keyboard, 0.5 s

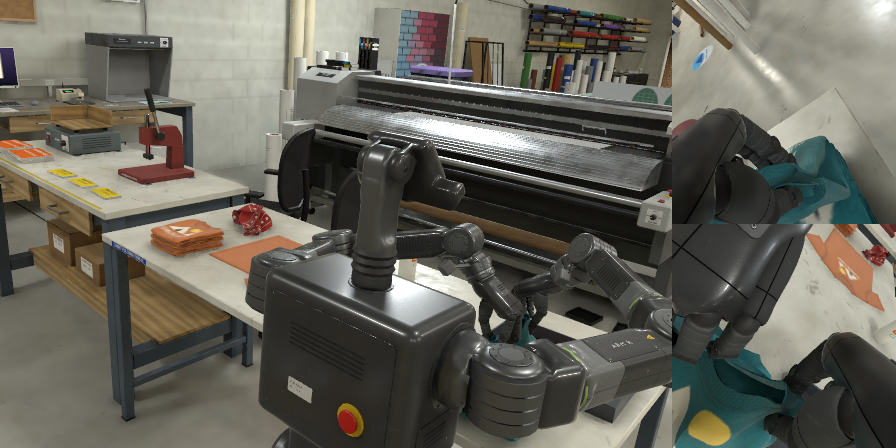R 449 593 1170, 0 100 0, -77 0 64, 3, tips 16 34 125, 22 52 126, 9 52 127, -12 47 122, -27 49 109. L 362 595 1083, 1 100 0, -77 1 64, 3, tips 15 -37 125, 24 -54 126, 4 -55 125, -13 -49 122, -28 -50 109. Base. Camera 778, 2 31 95, 100 -6 0

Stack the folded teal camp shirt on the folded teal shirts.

R> a18 f26 w16 e1 l1 x3 L> a20 f27 w18 k1 e1 l1 x3
